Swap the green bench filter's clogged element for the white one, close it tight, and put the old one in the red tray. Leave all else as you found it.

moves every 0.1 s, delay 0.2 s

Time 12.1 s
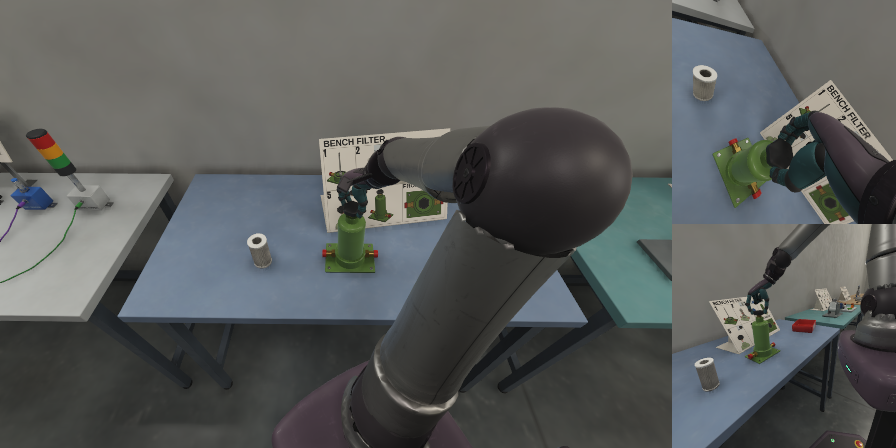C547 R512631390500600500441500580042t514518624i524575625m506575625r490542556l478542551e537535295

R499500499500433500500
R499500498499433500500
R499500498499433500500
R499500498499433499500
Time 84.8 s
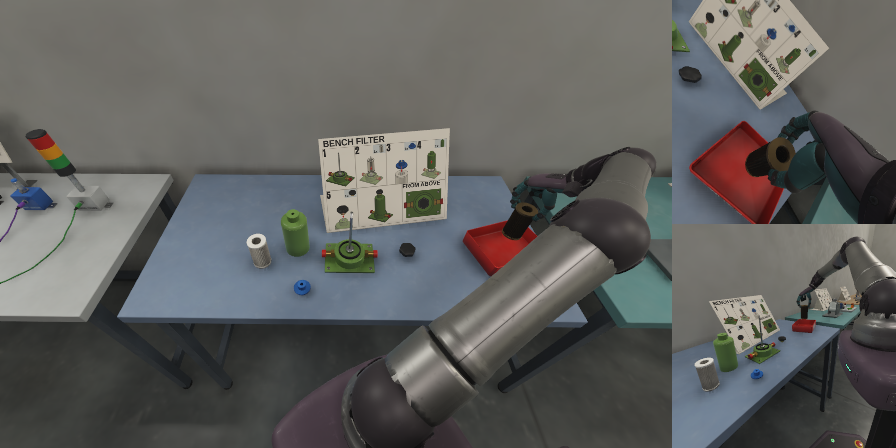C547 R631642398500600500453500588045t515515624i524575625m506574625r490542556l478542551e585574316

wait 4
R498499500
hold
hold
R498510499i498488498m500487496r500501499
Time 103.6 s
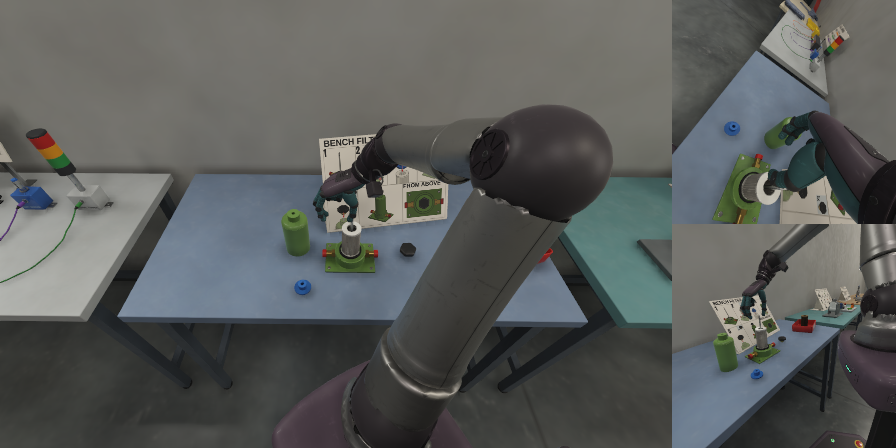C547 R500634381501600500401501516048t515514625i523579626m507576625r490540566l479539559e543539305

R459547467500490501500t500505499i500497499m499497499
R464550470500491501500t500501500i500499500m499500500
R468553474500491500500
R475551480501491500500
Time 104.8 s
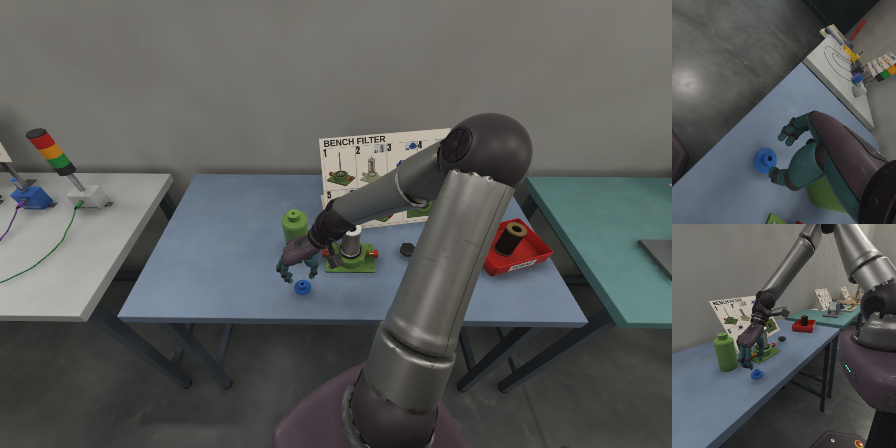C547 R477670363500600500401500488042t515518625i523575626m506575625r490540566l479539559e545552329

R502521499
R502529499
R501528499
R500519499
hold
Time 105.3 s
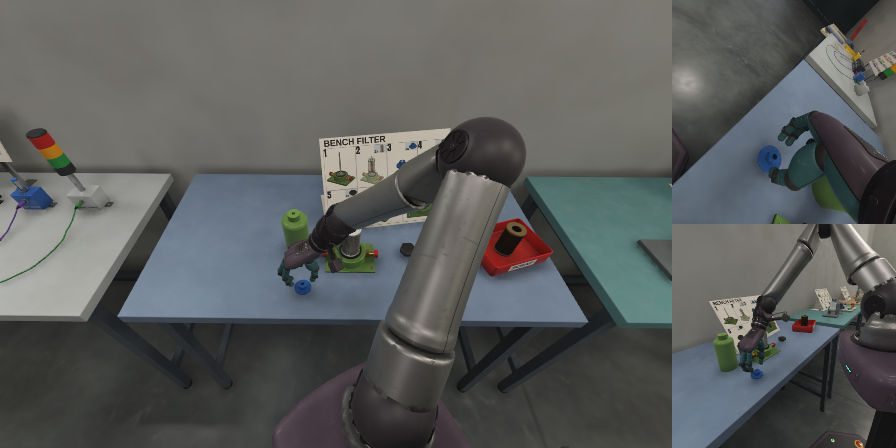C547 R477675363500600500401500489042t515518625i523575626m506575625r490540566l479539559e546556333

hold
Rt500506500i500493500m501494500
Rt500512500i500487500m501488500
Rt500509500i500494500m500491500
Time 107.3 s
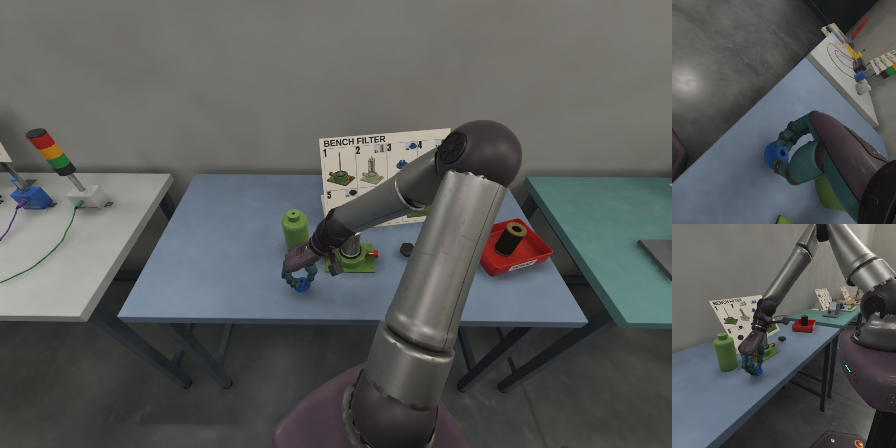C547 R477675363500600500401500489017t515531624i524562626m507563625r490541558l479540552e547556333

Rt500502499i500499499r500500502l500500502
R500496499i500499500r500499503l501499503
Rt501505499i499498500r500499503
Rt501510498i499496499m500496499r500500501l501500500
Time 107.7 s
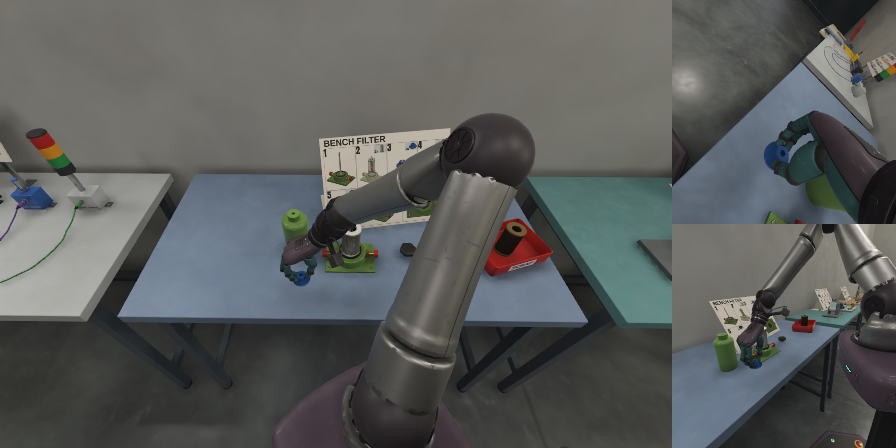C547 R477669363500600500401500489018t515529624i524562625m507563625r490542558l478541553e546552328

Rt501512497i499494498m499495498r500501498l500501498
Rt501510497
R501493499t501507498i499496499m500496499r500501497l500500498
R502483500500503500500m500497499l500501498
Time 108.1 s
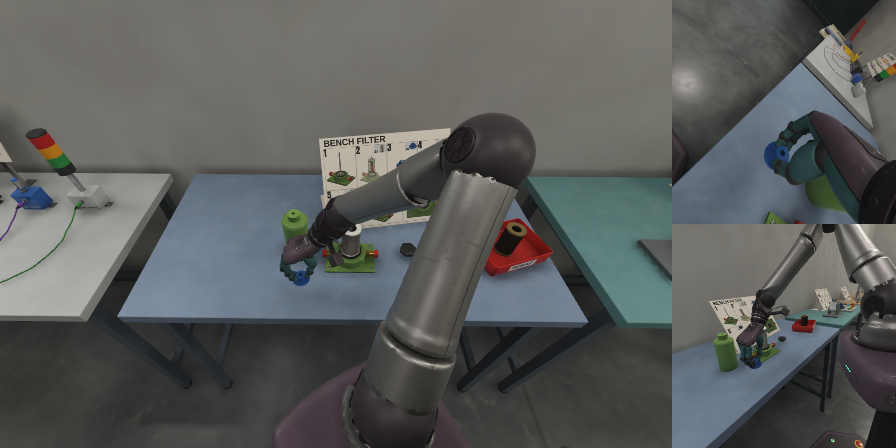C547 R477668363500600500401500489017t515531624i524562625m506563625r490541560l479541554e546552328

R505467502500506500500r500501498
R509451504500508500500
R515442509500509500500
R521440515500510500500t500506499
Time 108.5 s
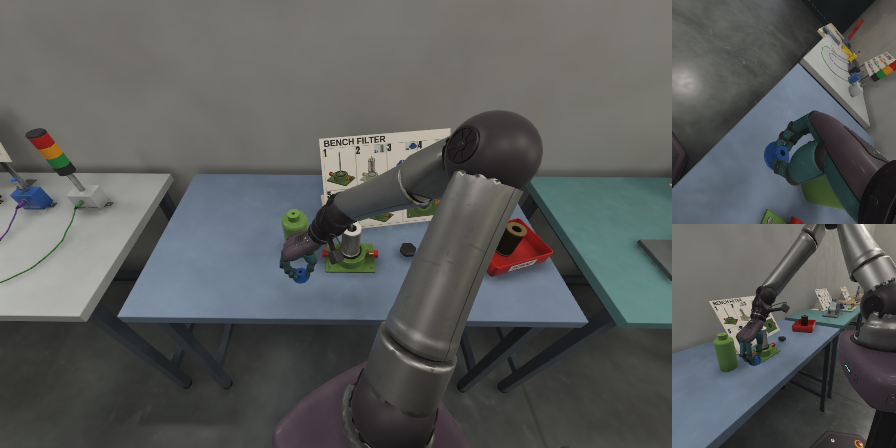C547 R478664364500600500400500491017t516531624i523562626m506563625r490542557l478542552e545549324

R528444521500510500500
R535449527500510501500
R542454530500509500500t500506498i500497499m500498499
R546457534500509500500t500505498r500500501l500499501
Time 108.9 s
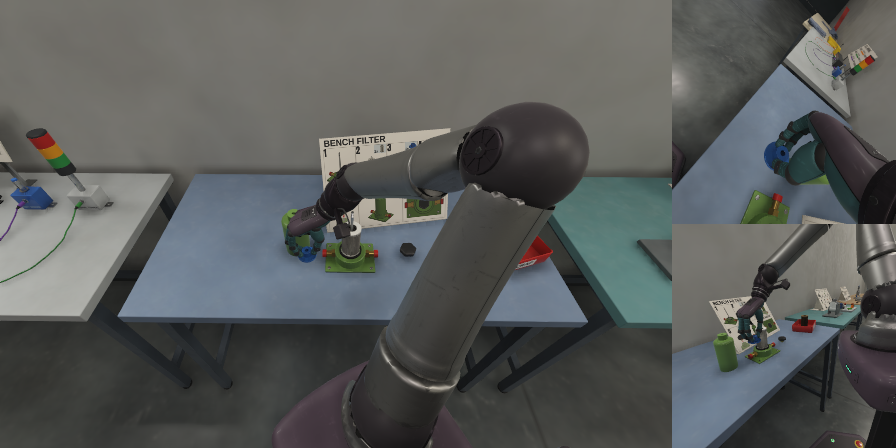C547 R484645368500600500400500502017t515530624i523562625m506563625r490543556l478542551e542540309

R548461536500510500500t500503499i500498500m500499500r500499502
R548465537500510500500t501506499i499497499m500498499l501499502
R544476534500510500500t501510498i499495499m500496499l501500501
R534491526500509500500t501509498r499501499l500501499
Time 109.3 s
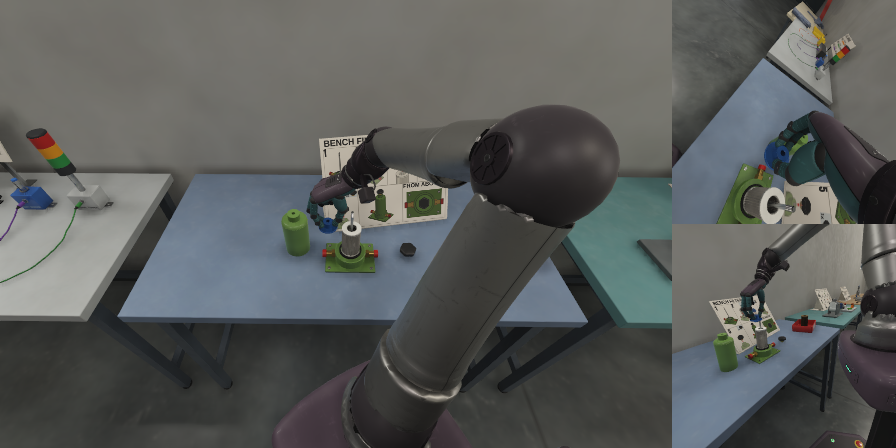C547 R498630379500600500401500513018t515530624i524562625m506563625r490542557l478541552e542538303

R522503517500508500500t501508498
R511508508500506500500t500506499i499496499m500497499
R505507503t500504499i500497499
Rt500503499m500498499r500499501l501499501
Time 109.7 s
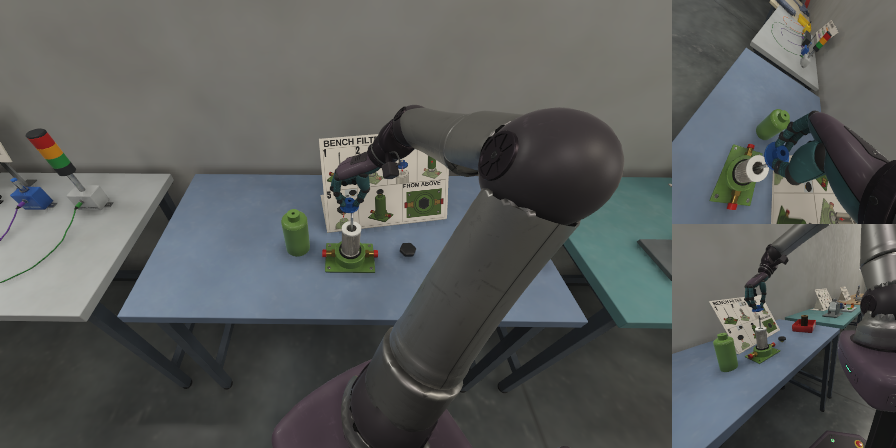C547 R510625389500600500403500524017t515531624i524562626m506563625r490543557l478542552e545539305

R500502499t500502499i500498499m500499499r500499503l501499502
Rm500499500l501499503
Rr500499503l501499503
Rt501508498i499497499m500497499l500499501
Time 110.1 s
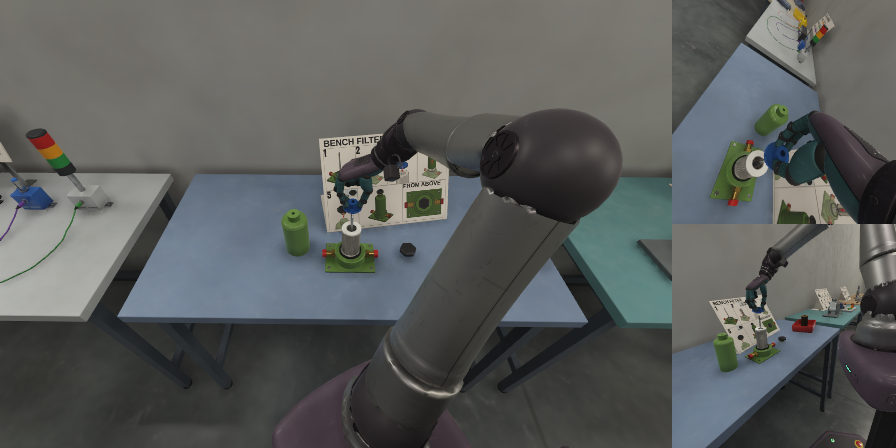C547 R511627390500600500404500527018t515529624i524561625m506563625r490542558l478541553e546540306

Rt501510498i499496499m500496498r500500498l500500499
Rl500501498
R501500499l501501498
R501503499t501507498r500501498l500501498
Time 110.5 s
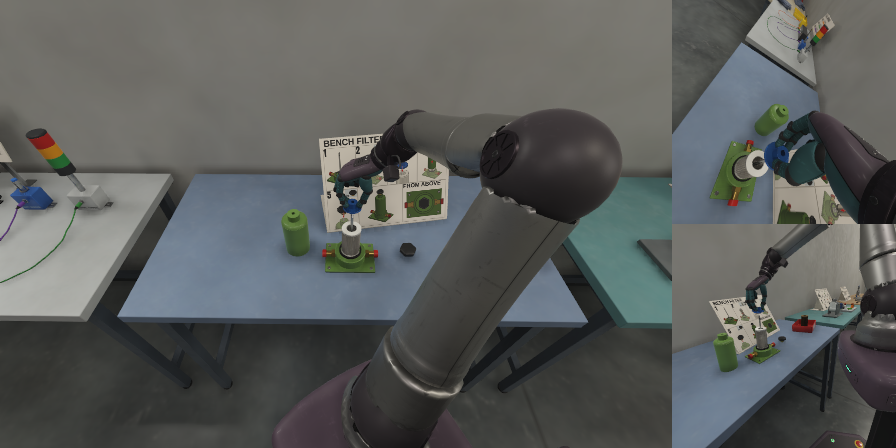C547 R511627390500600500404500527017t515530624i524562625m506563625r490541561l478540555e546540306

R501506499t501506499m500497499r500501498
R501508499t501505499i499496499
R500508499i499497499
R500508499t500504499m500498500r500500501l501500501
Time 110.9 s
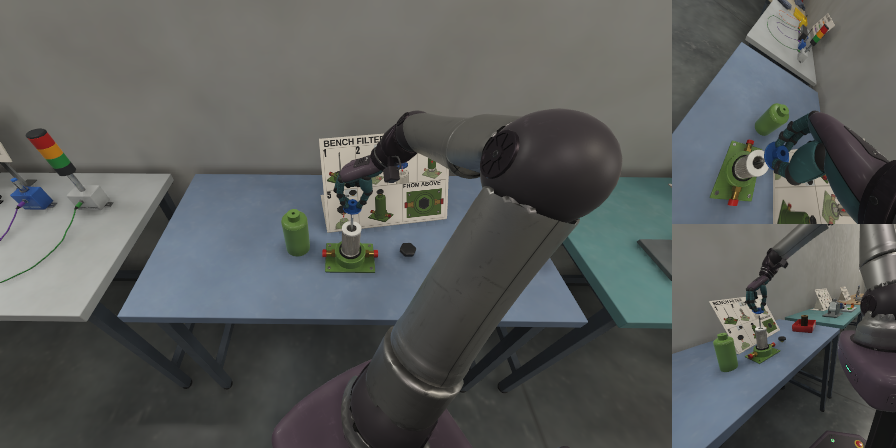C547 R512628390500600500404500527017t515530624i524562625m506563625r490542557l478541552e546540306

R500508499i500498499m500499500r500500502l501499502
Rt500503499r500499502
Rr500499502l500499502
Rr500499502
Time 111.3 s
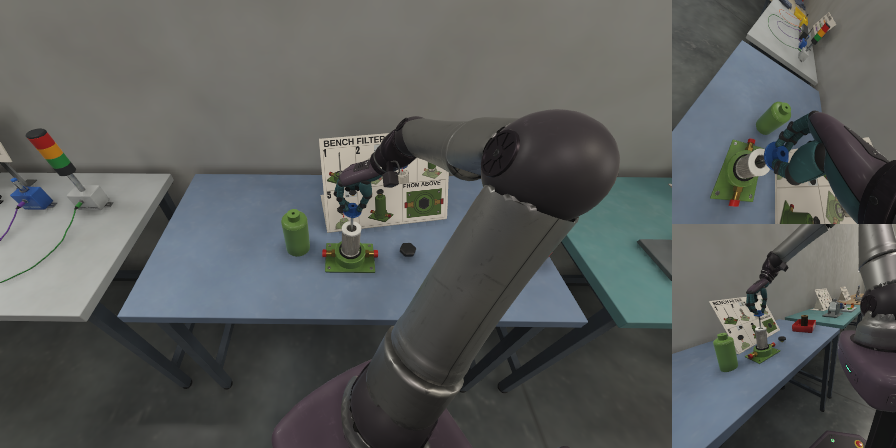C547 R512631390500600500404500527018t515530624i523562625m506563625r490542558l479541553e547541307

Rt501507499i499497500m500497499r500500501
Rt501509498i499496499m500496498r500501499l501501499
Rr500501497l501501498
R500504498t500505499m500497499
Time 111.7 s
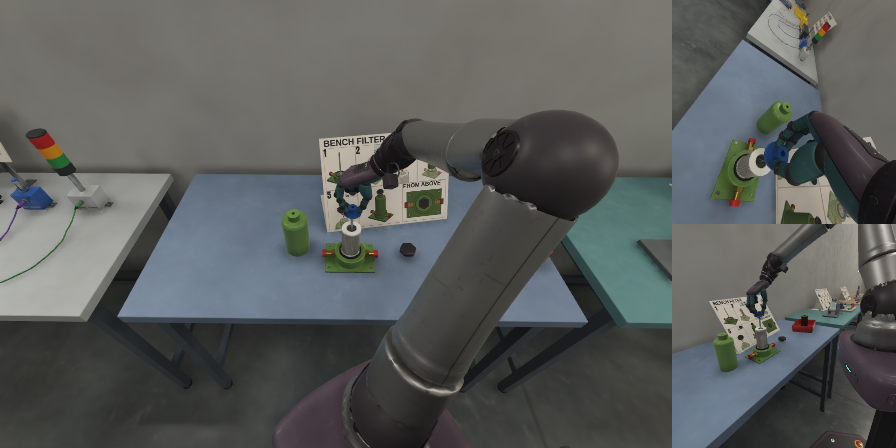C547 R512632390500600500404500526018t515530624i524562625m506563625r490541561l478540555e547541308

R500512498t500504499i500497499m500498499r500500499l500500499
R500522498t500503499i500498500r500500501l500500501
R500530499m500499500
R499531499t500503499r500499502l500499502
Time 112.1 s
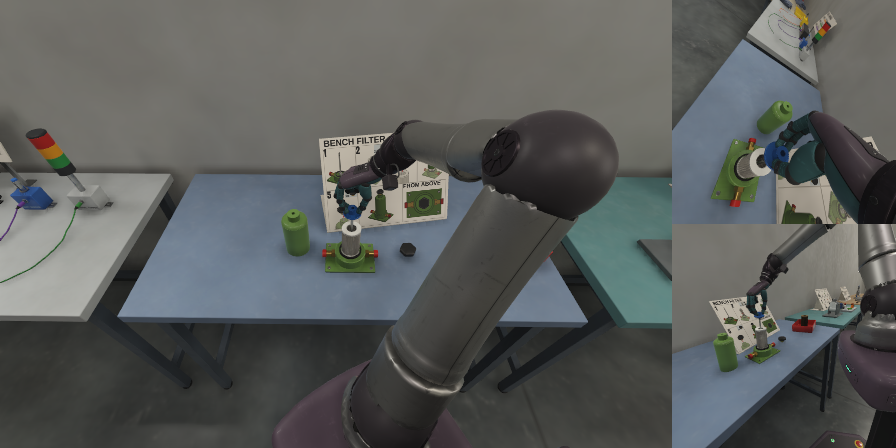C547 R512633390500600500404500527017t515530624i524562625m506563625r490542558l479541553e548541308

R499525499r500499502
R499518499
R499513499r500500501l501500501
R500509499t500501500i500499500m500499500
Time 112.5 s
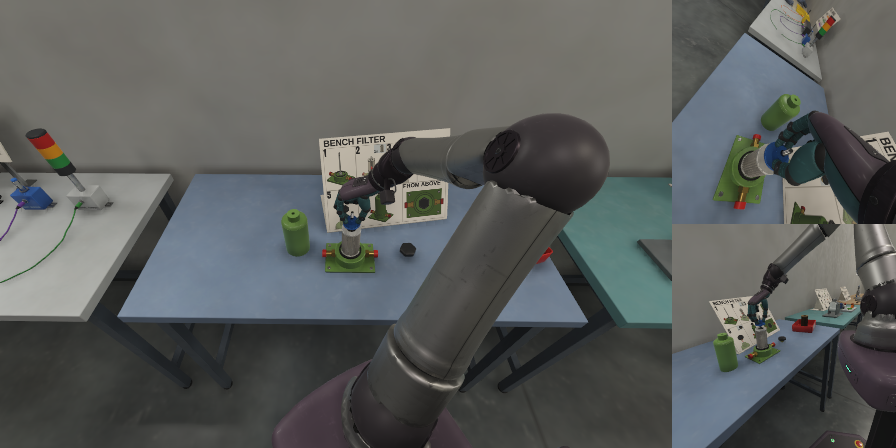C547 R511643390500600500404500527018t515529624i524562626m506563625r490541560l478540555e550544312

Rt500501500i500501500m500501500r500500499l500500499
Rt500498500i500503500m500503500r500500499
Rt500496500i500505500m500505500
Rt500489500i500513500m500510500r500500501l500500501
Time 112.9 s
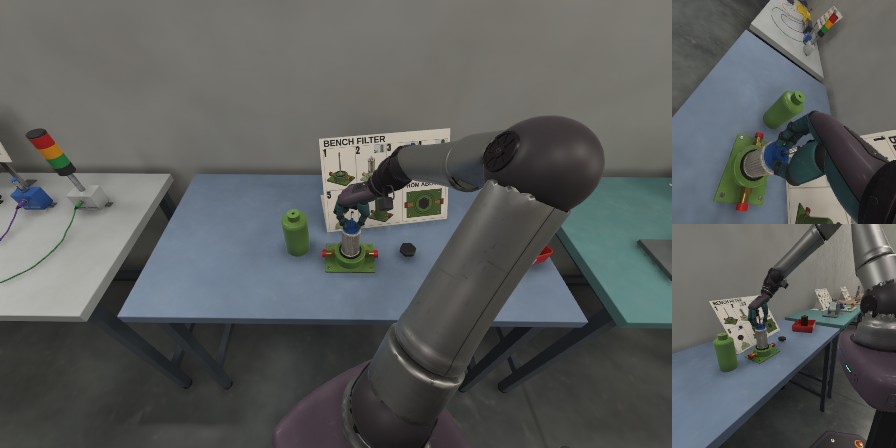C547 R511646390500600500404500526019t515529624i524562626m506563625r490541561l479540555e552546314

Ri500513500m500510500r500500502l500499503
Rt500494500i500512499r500500503l501499504
Ri500503500r500500503
Ri500499500
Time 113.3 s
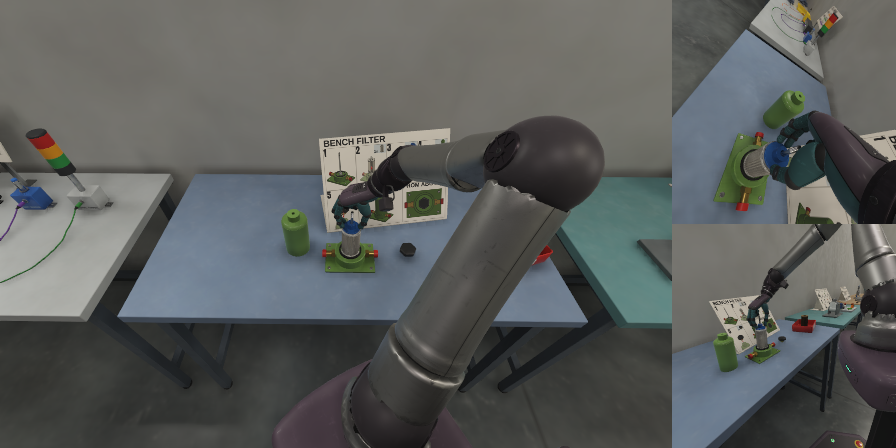C547 R511647390500600500404500527038t515520624i524573626m506573625r490541561l478540556e552546314

Rr500500502l500500501
Rl500500501
hold
Rr500499501
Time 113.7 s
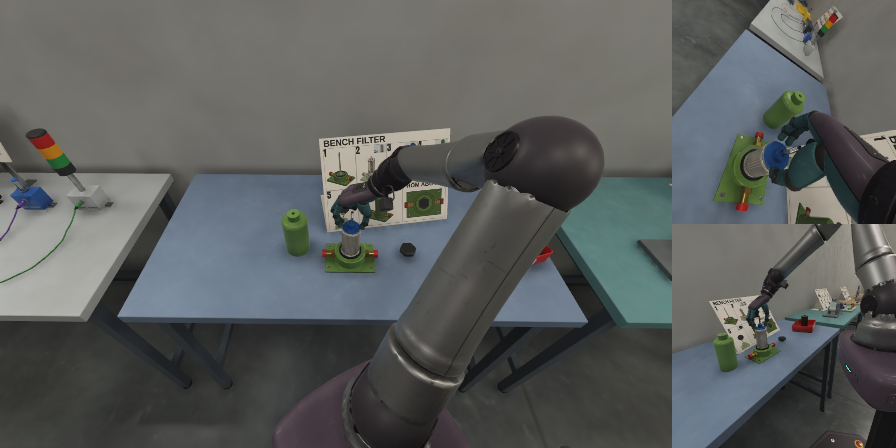C547 R511647390500600500404500527043t515518624i524576626m506576625r490541565l479539559e552546314

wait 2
R500489499
R500477499
R500459499
R499448498
R491450500500499500500
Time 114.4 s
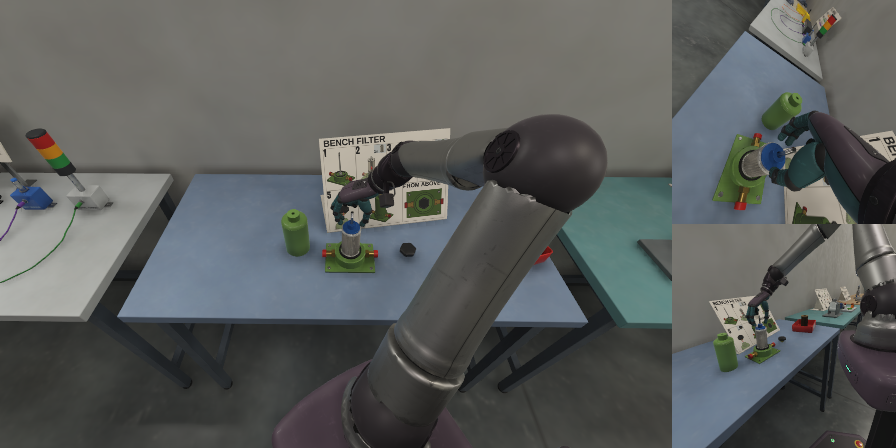C547 R511642390500600500404500527043t515518624i524576626m506576625r490540566l479539559e551545313

R479460504500498500500t500495500i500505500m500505500
R463482510500496500500
R449500514500496500500
R442515517500496500500
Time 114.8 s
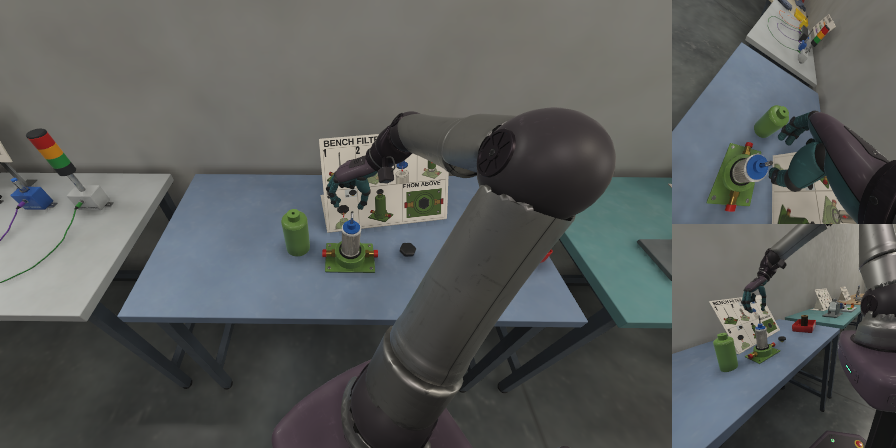C547 R507627391500600500403500525048t515516624i524578626m506578626r490540566l479539559e546540307

R440521517500496500500
R441524516500496500500
R444524515500496500500
R453521512501496500500
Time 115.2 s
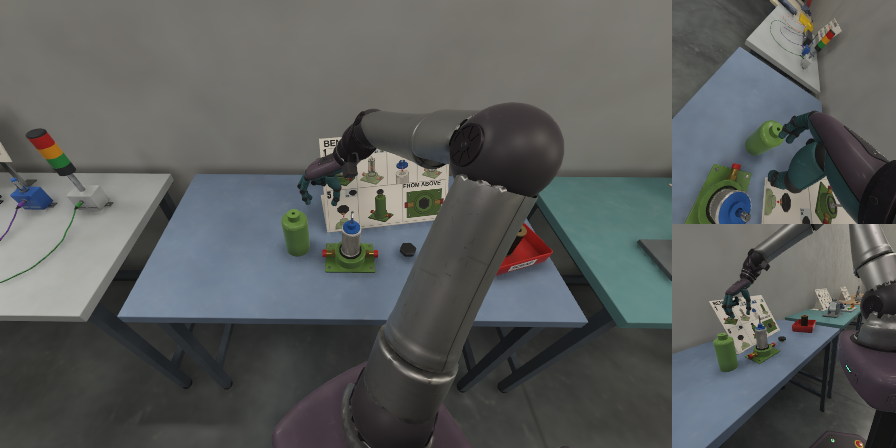C547 R489631397500600500402500520052t515513624i524580625m506581626r490540566l479539559e543544316

R464516509501496500500
R477510505501496500500
R486506502
hold
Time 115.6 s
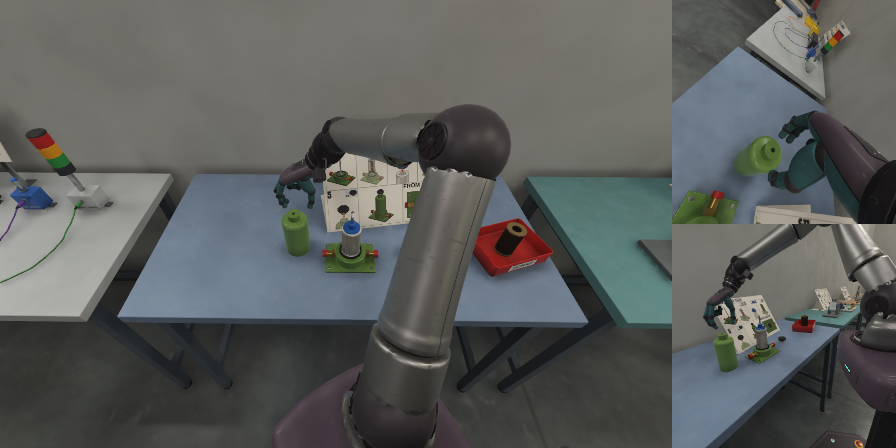C547 R474638401500600500401501516052t515513624i524580625m506581626r490540566l479539559e538549328

hold
hold
hold
R499509499
R498518499
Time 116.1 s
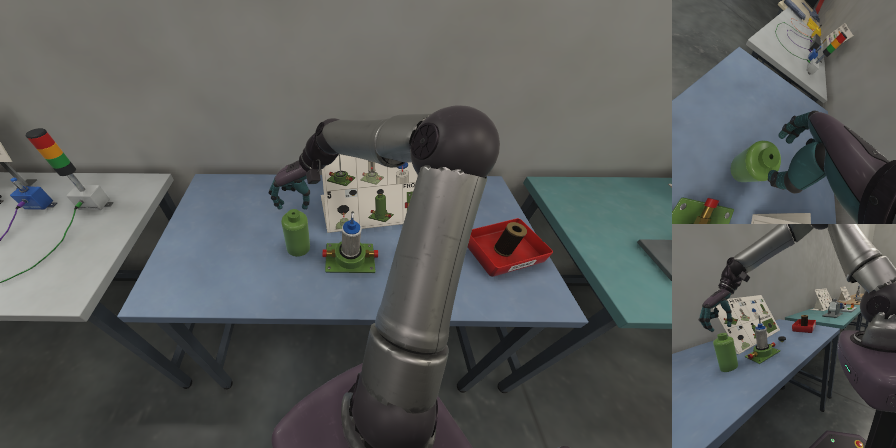C547 R471640401500600500401500514052t515513624i524580625m506581626r490540566l479539559e536551330

R499526499
R500525499
R501517499
hold
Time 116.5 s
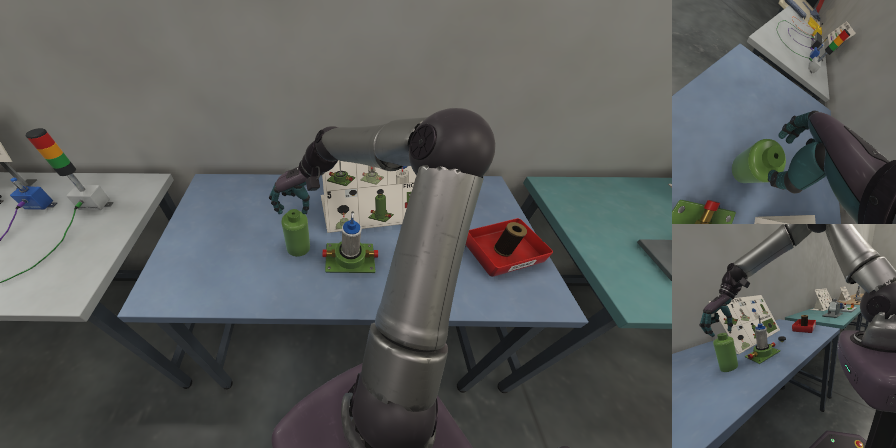C547 R471645402500600500401500514052t515513624i524580625m506581626r490540566l479539559e537553332

hold
Rt500506500i500495500m500495500
hold
Rt500506500i500495500m500495500
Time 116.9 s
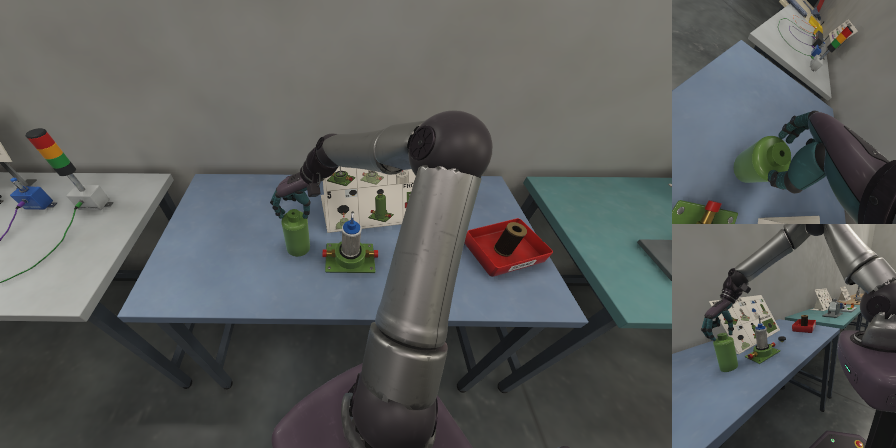C547 R471649401500600500401500514052t515513624i524580625m506581626r490540566l479539559e537554334

Rt500504500i500495500m500495500
Rt500504500i500495500m500495500
Rt500504500i500494500m500495500
Rt500504500i500494500m500495500
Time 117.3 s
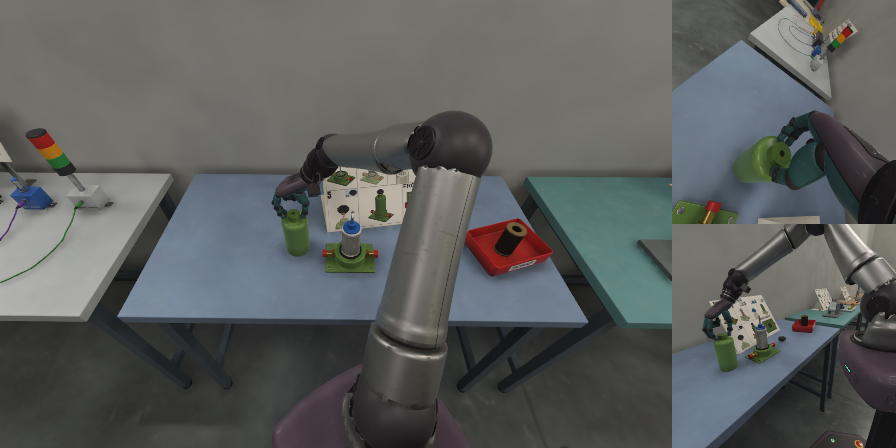C547 R471649401500600500401500514038t515520624i524573626m506573626r490540566l479539559e537554334

Rt500499500i500494500m500495500
Rt500499500i500499500m500495500
R500500499m500497500
Rt501517497i499492498m500495498r500500499l500500499
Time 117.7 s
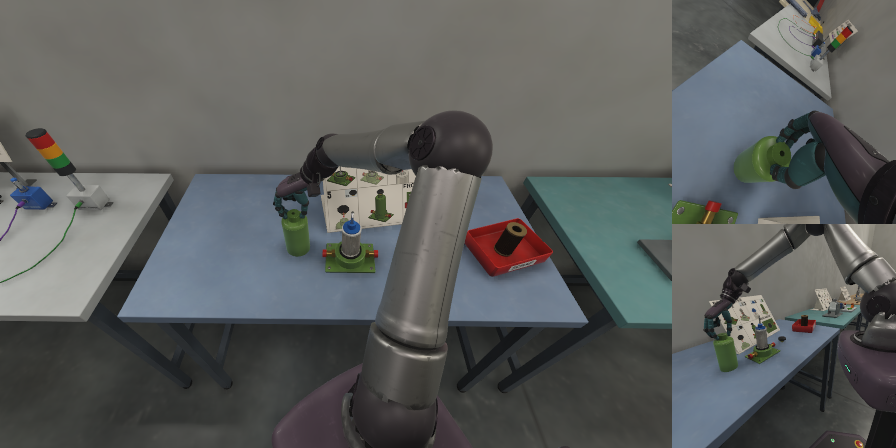C547 R471649401500600500401500514031t515521625i524568626m506568626r490540566l479539559e537554334

Rt503528492i498486496m500490495r500500497l501500497
Rt502525492
Rt503527491i498486496m499488495r500500497l501501497
Rr500500497l501501497
Rr500500497
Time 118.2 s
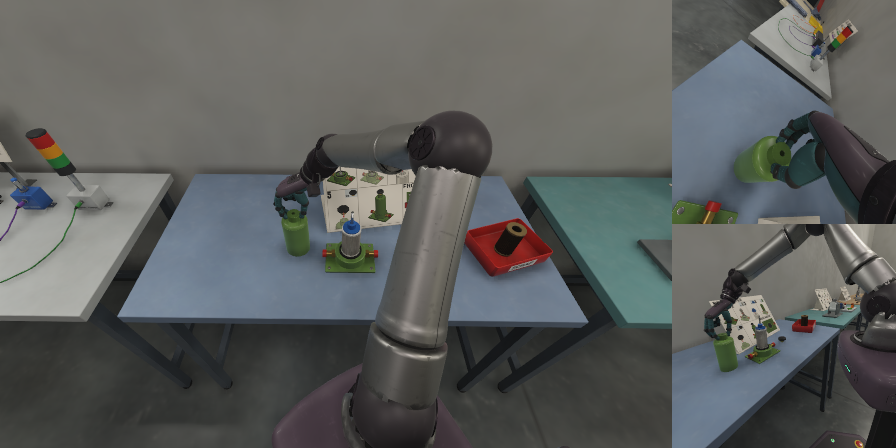C547 R471649401500600500401500514027t515524624i524567626m506566625r490540563l479539557e537554334

R499497499r500500497l500500498
R499491498
R500484498r500501497l500500498
R501476498t503529490i497483495m500487495l500501498
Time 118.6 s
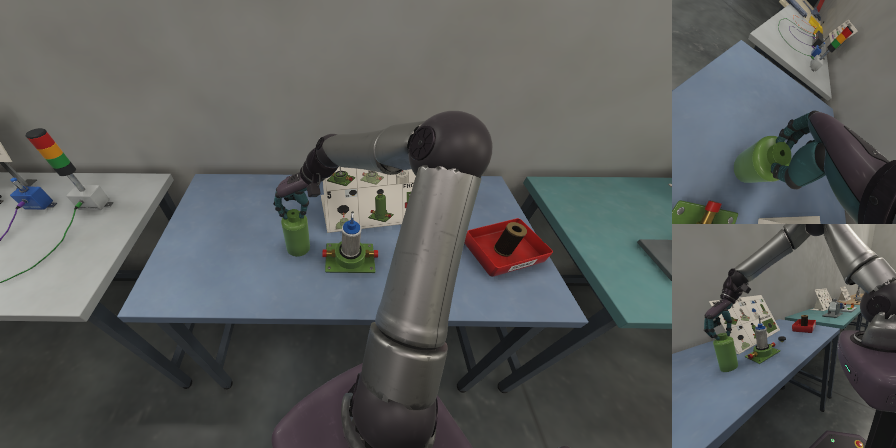C547 R471649401500600500401500514027t515524624i524567626m505566625r491540560l479540554e537554334

R501473499t503533488i497481494m500485494
R501475499t504536486i497480493m500483493r499501499l500501499
R500482499l500501499
R500489499r499501499
